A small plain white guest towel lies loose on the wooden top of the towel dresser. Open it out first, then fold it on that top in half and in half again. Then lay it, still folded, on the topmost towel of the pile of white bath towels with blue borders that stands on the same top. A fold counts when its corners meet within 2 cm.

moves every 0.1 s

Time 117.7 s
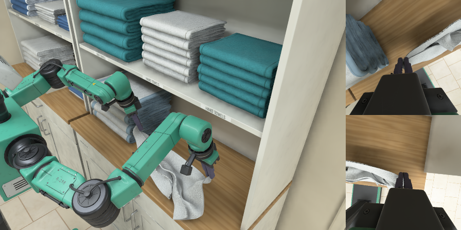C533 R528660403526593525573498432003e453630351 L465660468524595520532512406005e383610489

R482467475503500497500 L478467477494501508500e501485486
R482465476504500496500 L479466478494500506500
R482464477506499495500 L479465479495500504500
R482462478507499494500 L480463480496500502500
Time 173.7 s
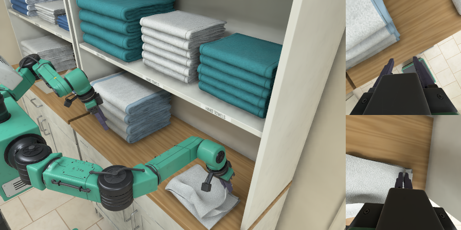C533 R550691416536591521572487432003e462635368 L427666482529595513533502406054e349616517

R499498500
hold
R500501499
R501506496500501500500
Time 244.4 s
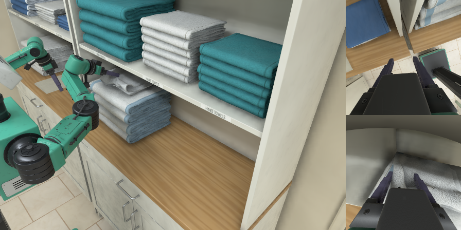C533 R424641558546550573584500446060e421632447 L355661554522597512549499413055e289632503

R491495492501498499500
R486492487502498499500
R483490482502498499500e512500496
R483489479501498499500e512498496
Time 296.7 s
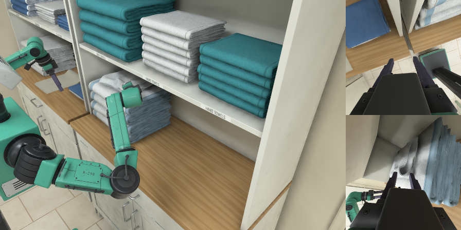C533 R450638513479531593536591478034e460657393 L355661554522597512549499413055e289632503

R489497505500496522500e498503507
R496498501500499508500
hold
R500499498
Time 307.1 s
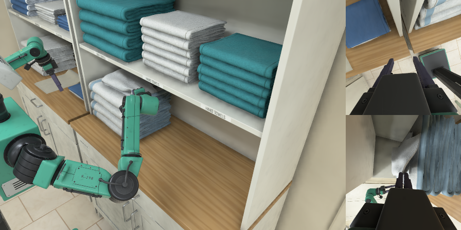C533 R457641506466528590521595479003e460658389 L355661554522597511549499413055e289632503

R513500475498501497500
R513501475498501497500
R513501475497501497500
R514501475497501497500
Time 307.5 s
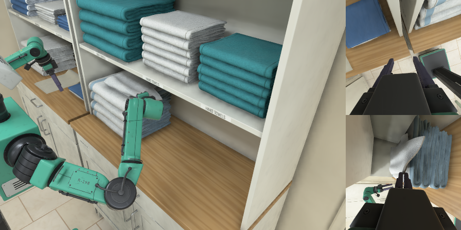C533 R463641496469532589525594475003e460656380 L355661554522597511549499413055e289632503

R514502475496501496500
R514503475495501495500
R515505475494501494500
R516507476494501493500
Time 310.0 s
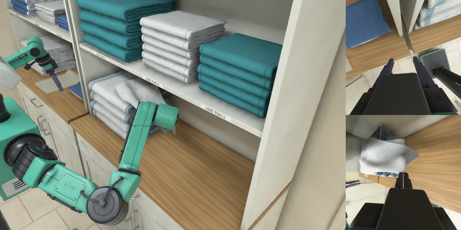C533 R487652460488567573552567447003e457643359 L355661554522597512549499413055e289632503

R516506470490499493500
R516506470491499493500
R516506470491499493500
R516506470490499493500
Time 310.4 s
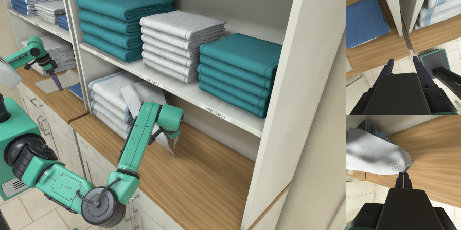C533 R494655448494577563559554440003e456640356 L355661554522597512549499413055e289632503

R516506470490499493500
R516506470490499494500
R516506470490499494500
R516505470490499493500
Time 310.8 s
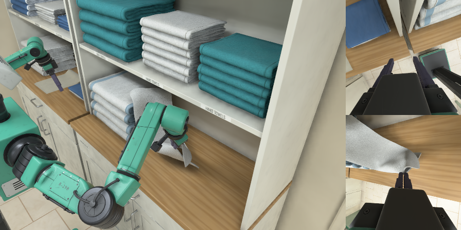C533 R501657435501585552564539434003e455638354 L355661554522597512549499413055e289632503

R517505470489499493500
R517506470489500494500
R517506471489500494500
R517505471489499494500
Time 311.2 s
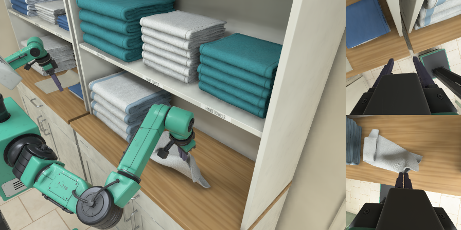C533 R509660423508592538567523430003e455637354 L355661554522597512549499413055e289632503

R517505470490499493500
R517505470490500493500
R518504471490500494500
R519504472491500494500
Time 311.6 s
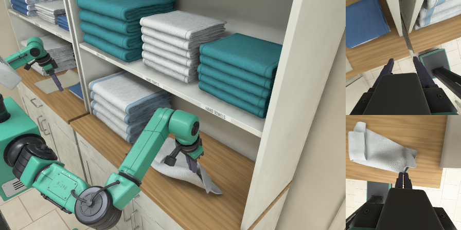C533 R517662411516595525569507428003e455637353 L355661554522597512549499413055e289632503

R520504473491500494500
R520503474492500495500
R521502475493500495500
R522503475493500495500
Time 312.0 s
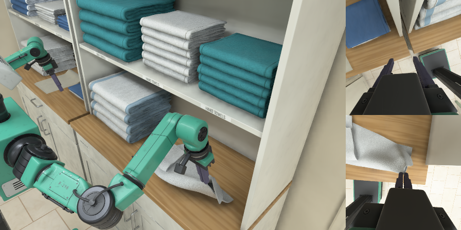C533 R526664400523596514570494429003e455637354 L355661554522597512549499413055e289632503

R522502475494501495500
R522502476494501495500
R522502476494500495500
R521501478494500495500
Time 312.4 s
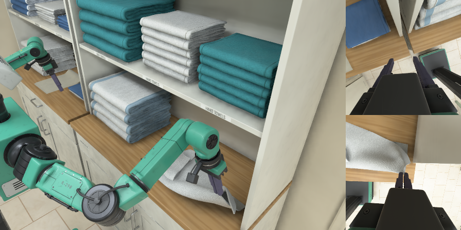C533 R536666389528596506569484429003e457639357 L355661554522597512549499413055e289632503

R513500485
hold
R500499499499500499500
hold
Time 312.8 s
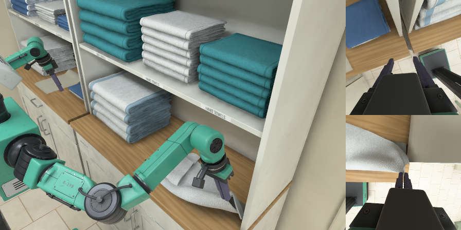C533 R540666386531595503568480430003e458639359 L355661554522597512549499413055e289632503

R499499500
hold
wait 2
R498498500
hold
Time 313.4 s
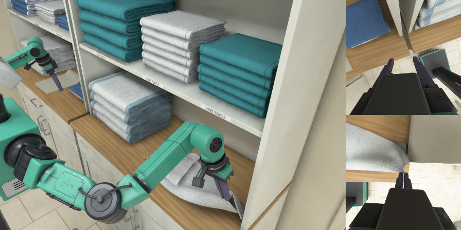C533 R539666386531595503568479430003e458639359 L355661554522597512549499413055e289632503

hold
hold
R505498513506499496500
R510496527512498493500e498498496
R512496532514498491500e499499496
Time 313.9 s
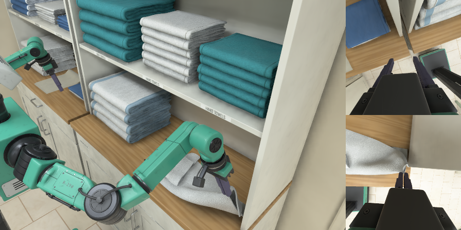C533 R542665392535593511569482429003e457639358 L355661554522597512549499413055e289632503

R513497531514498491500
R513502530512498492500
R513506528511498493500
R512511525509498495500
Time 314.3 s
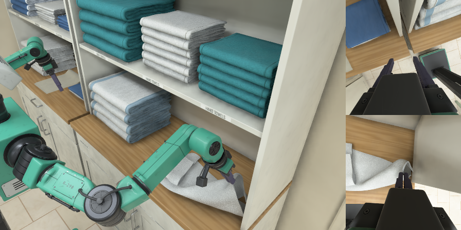C533 R547666404544585527569487429003e457641358 L355661554522597512549499413055e289632503

R511514519507499496500
R506517510505500498500
R501519502503500500500
R495521494501500502500
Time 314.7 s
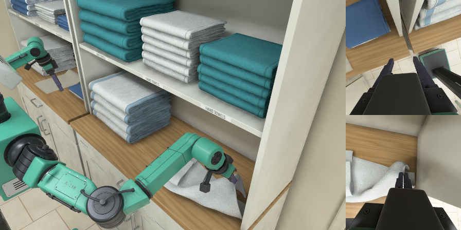C533 R550674410546582534569491429003e457644359 L355661554522597512549499413055e289632503

R491521488500500504500
R488519484499500505500
R486518481497501506500
R484516479496501506500
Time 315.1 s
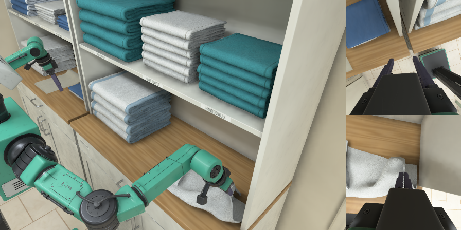C533 R546683404541585533569494428003e454641353 L355661554522597512549499413055e289632503

R483515478496500507500
R482514479497500507500
R482513479497500506500
R482512479497500506500
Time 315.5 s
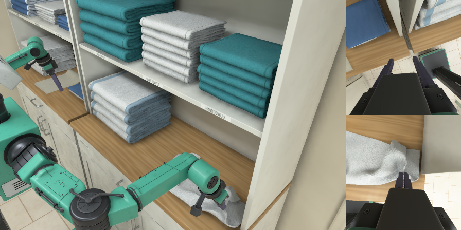C533 R540689395533590528570496428003e451634348 L355661554522597512549499413055e289632503

R482511479497500506500
R482510479498500506500
R482509481498500505500
R488505488498500504500
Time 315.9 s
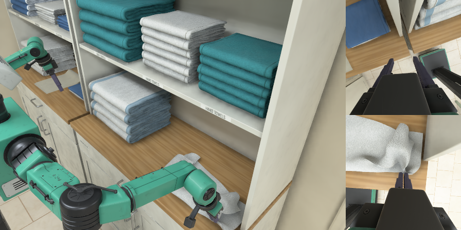C533 R532694386526593525570500428003e448626345 L355661554522597512549499413055e289632503

hold
hold
R500500500
hold
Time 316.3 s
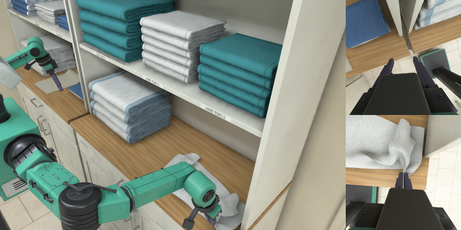C533 R532695385524594524570500428003e448626345 L355661554522597512549499413055e289632503

R499499499
hold
hold
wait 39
R499498500500500500518
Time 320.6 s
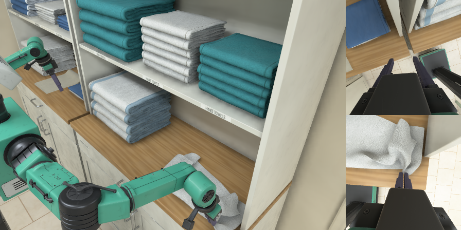C533 R531695385524594524570500428002e448626345 L355661554522597512549499413055e289632503

R499496500500500499538
R499495499
R498494500500500500530
R496485504499498501500
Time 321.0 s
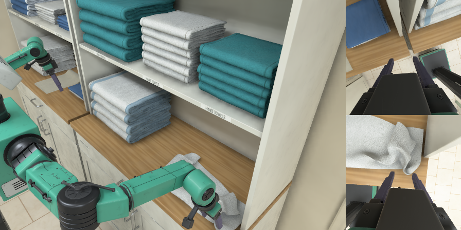C533 R531693385524594524570500428051e447625345 L355661554522597512549499413055e289632503

R493476509499497502505
R489476518499496502500
R486482527499495501500
R484487534499494501500
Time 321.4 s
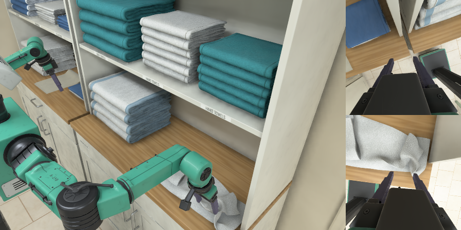C533 R527684395521595523574500433056e448626345 L355661554522597512549499413055e289632503

R483490539499494501500
R482495542500494500500
R481498544501494500500
R481500545501493500500
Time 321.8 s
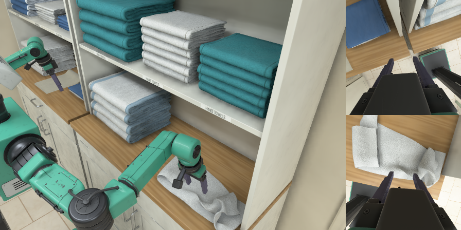C533 R519682413519595525580500440056e451635349 L355661554522597512549499413055e289632503

R482502545500494500500e513531523
R484505544500494500500e512527526
R484507543500494500500
R484509542500495500500
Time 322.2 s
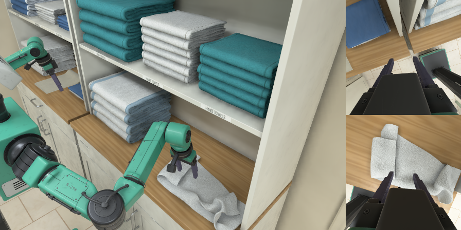C533 R512684432516595526585500447056e456647359 L355661554522597512549499413055e289632503

R486508539501496500500
R491504524501497500500
R496501508
hold
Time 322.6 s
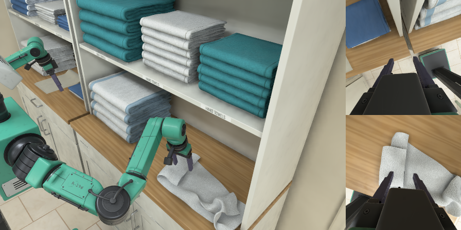C533 R509686441515595527587500450056e458652367 L355661555522597512549499413055e289632503

hold
hold
hold
R500500499
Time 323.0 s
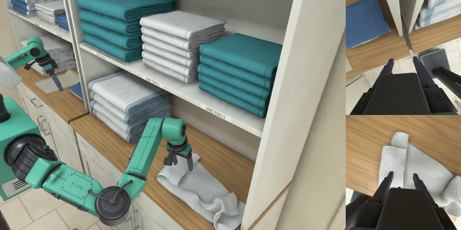C533 R509686441515595527587500450056e458652367 L355661554522597512549499413055e289632503

R501500499
hold
hold
hold
R499511506501500502500
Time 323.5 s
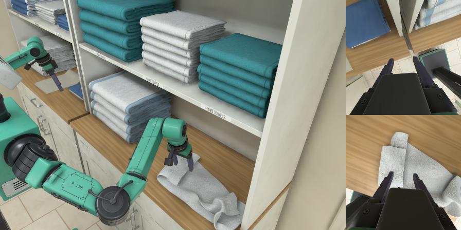C533 R509686440515595527587500450056e458652367 L355661554522597512549499413055e289632503

R499522511502501503503
R500525512502501503500
R500522509502501503500
R499519505
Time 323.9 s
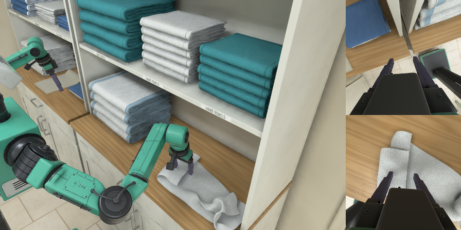C533 R510696445511595529586506449059e458656370 L355661554522597512549499413055e289632503

R499516501501500500485
R497509501501500500500
R496503501501500501474
R495502502
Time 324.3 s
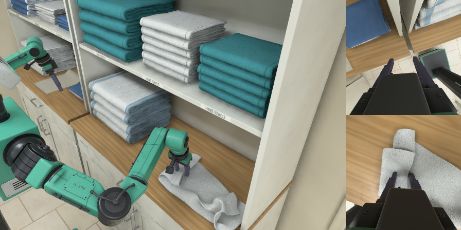C533 R509700446510595531586507449033e457657370 L355661554522597512549499413055e289632503

R495502502500500502490
R494502503501500502490
R493502503501500502490
R492501503499500500490
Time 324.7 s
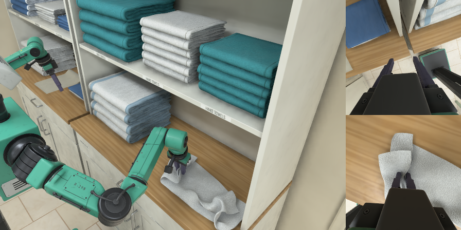C533 R507700448508594532585510449015e457658370 L355661554522597512549499413055e289632503

R492502503497500497493
R492501504495499493493
R493501503494499491500
R495502502496500494500
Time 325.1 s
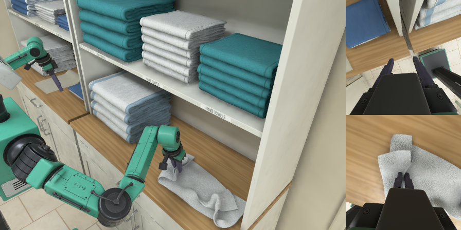C533 R504699449517595527586499449008e457658370 L355661554522597512549499413055e289632503

R497503501498500498500
hold
hold
hold
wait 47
